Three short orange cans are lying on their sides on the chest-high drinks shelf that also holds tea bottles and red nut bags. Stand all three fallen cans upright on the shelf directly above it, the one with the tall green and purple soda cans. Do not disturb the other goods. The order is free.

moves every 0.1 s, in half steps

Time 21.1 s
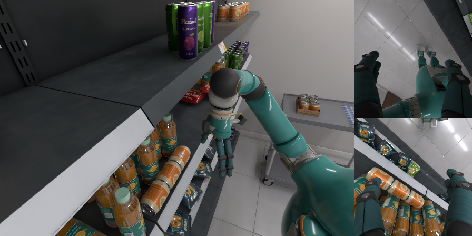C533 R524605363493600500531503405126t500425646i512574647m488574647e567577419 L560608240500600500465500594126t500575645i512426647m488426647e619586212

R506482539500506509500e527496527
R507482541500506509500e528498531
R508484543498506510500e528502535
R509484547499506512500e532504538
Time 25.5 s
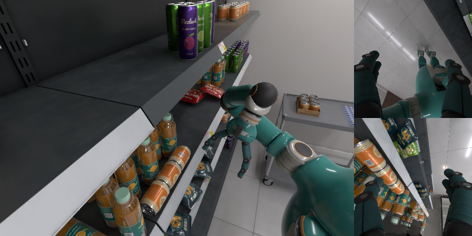C533 R532615368456589485575527439116t500433646i512566647m488566647e555602441 L560608241500600500465500594126t500575645i512426647m488426647e619586212

R431504547529492495500t500510499i500489499m500489499e503496501
R423506553530492494500t500507499i500490499m500490499e501494497
R422506554532492493500t500506500i500490500m500490500e495494494
R423506553530492494500t500506500i500495500m500495500e496488491
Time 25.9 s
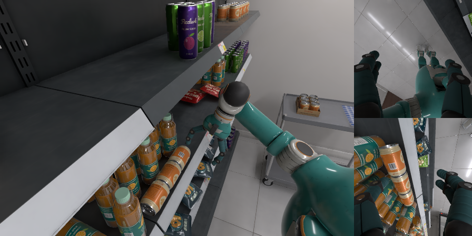C533 R515617380462592504580535452094t500442646i512553647m488553647e555601440 L560608241500600500465500594126t500575645i512426647m488426647e619585212

R430506547529492495500t500506500i500496500m500496500e495488489
R445502538523494498500t500499500i500496500m500496500e495488489
R459502526518496500500t500507501i500489500m500489500e496492491
R478502515511498499500t500503500i500499500m500499500e496498495
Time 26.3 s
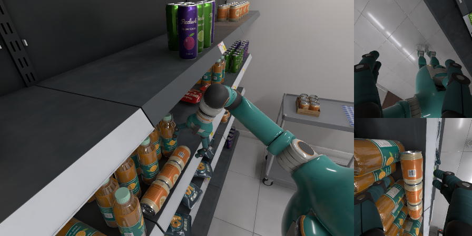C533 R504618388464592517583540461081t500447646i512546647m488546647e554599438 L560608241499600500465500594126t500575645i512426647m488426647e619585212

Rt500508500i500496500m500496500e500498500
R500500500501500502500t500500499i500505500m500505500
hold
R500502500
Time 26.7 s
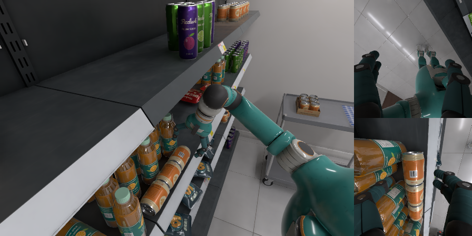C533 R504618389463591517583541461083t500449645i512549647m488549647e554599438 L560608241499600500465500594126t500575645i512426647m488426647e619586212

R492518502t500499500
R484534503
R480544505
R480548505
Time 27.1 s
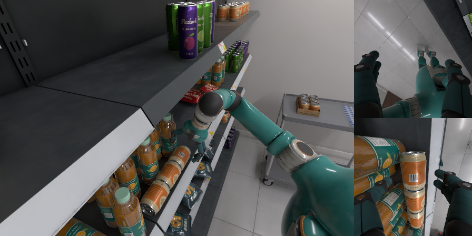C533 R501625389463591518583541461085t500449645i512550647m488550647e555601439 L560608241500600500465500594126t500575645i512426647m488426647e619586212

R481546507
R483542506
R487534504
R489528505
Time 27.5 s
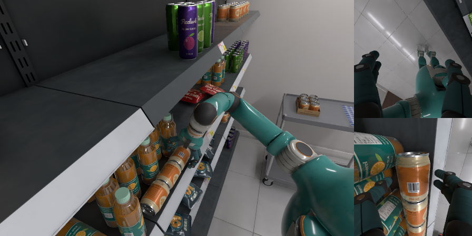C533 R497634391463591518583541461085t500449645i512550647m488550647e555603441 L560608241499600500465500594126t500575645i512426647m488426647e619586212

R493516503
hold
R500500500
Rt500505500i500496500m500496500
Rt500506500i500495500m500495500
Ri500495500m500495500
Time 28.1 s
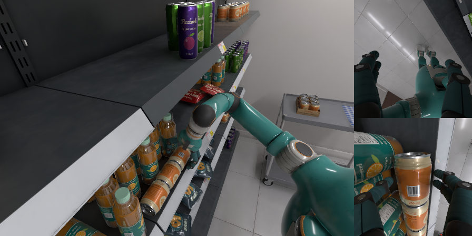C533 R497635391463591517583541461078t500452645i512548647m488548647e555604442 L560608241499600500465500594126t500575645i512426647m488426647e619586212

Ri500495500m500495500
Ri500495500m500495500
Rt500501500i500495500m500495500
Rt500503500i500495500m500495500
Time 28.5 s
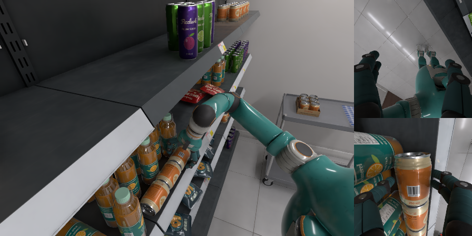C533 R497635391463591517583541461071t500454645i512542647m488542647e555604442 L560608241499600500465500594126t500575645i512426647m488426647e619586212

Rt500505500i500495500m500495500
Rt500505500i500495500m500495500
Rt500505500i500501500m500501500
Rt500501500i500499500m500499500
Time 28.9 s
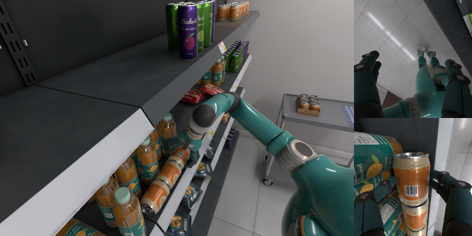C533 R497635391463591517583541461063t500459645i512539647m488539647e555604442 L560608241499600500465500594126t500575645i512426647m488426647e619586212

Rt500509499i500492499m500492499
Rt500518497i500484498m500484498
Rt500525494i500479496m500479496
hold
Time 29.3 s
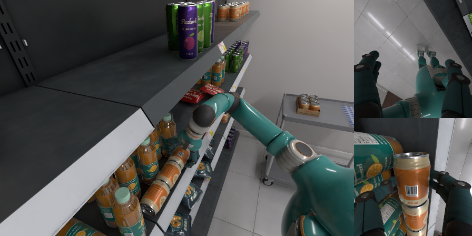C533 R497635391463591517583541461059t500461645i512537646m488537646e555604442 L560608241500600500465500594126t500575645i512426647m488426647e619586212

Rt500525494i500479496m500479496
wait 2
R507480497
R514460493499500503500
R525450488502500508500
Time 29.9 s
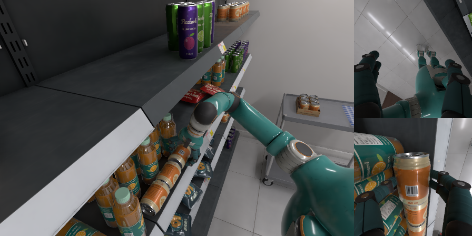C533 R498631390463591517582541461059t500461645i512537647m488537647e555603441 L560608241500600500465500594126t500575645i512426647m488426647e619586212

R537452484505500511500
R544460481508500516500
R541472480509500518500
R527486487505500511500
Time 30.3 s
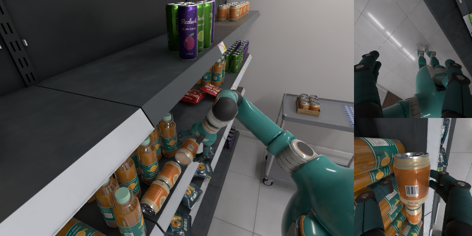C533 R506623387453585522577552464059t500461645i512537647m488537647e555600440 L560608241499600500465500594126t500575645i512426647m488426647e619586212

hold
hold
hold
R504490494504494503500
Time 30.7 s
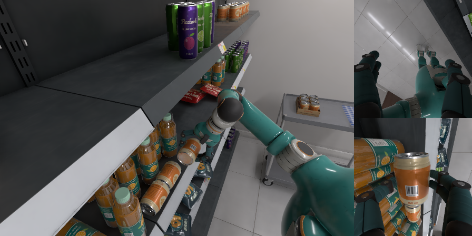C533 R507622386452585522577553464059t500461645i512537647m488537647e555600440 L560608241500600500465500594126t500575645i512426647m488426647e619586212

R506478486508488507500
R508468480512484512500e496482487
R510462475516478514500e500476487
R513458472518474514500e502470486
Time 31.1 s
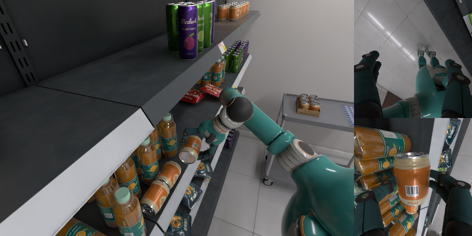C533 R509616382442579523576562478059t500461645i512537647m488537647e555597437 L560608241500600500465500594126t500575645i512426647m488426647e619586212

R513456472519474515500e505470487
R513458472519474515500e505472487
R513456472519474515500e512472488
R514456473519476515500e512472488
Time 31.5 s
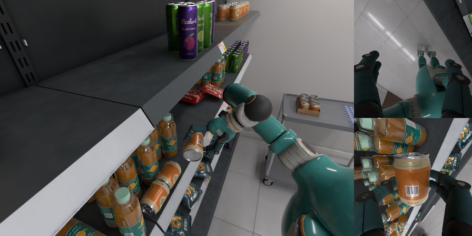C533 R511606376430568520570571503059t500461645i512537647m488537647e557590434 L560608241499600500465500594126t500575645i512426647m488426647e619585212

R516454472519476517500e511472486
R516452472521476516500e513472489
R516450474520476515500e516472488
R518452473520476515500e515474490
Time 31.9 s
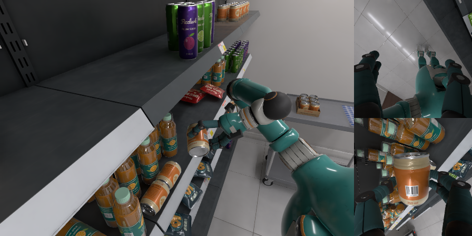C533 R514596370419556516558577526059t500461645i512537647m488537646e560584432 L560608241499600500466500594126t500575645i512426647m488426647e619585212

R518452473523478515500e512476488
R519442475524478517500e514474489
R519452475525480515500e505482487
R520444477523480515500e507482488
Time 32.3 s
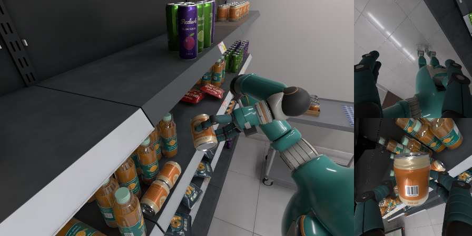C533 R518584364411543511543576549059t500461645i512537647m488537646e562579429 L560608241499600500466500594126t500575645i512426647m488426647e619585212

R518444478525482515500e509480487
R517440481528484516500
R517438485528484516500
R514438489529486515500
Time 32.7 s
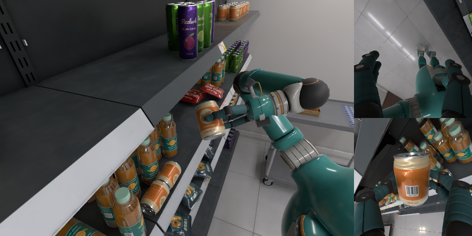C533 R522571360405531506527568568059t500461645i512537647m488537646e564575426 L560608241499600500465500594126t500575645i512426647m488426647e619585212

R511436490529488515500
R506432495531490514500
R503430501531492514500
R498430510533496513500
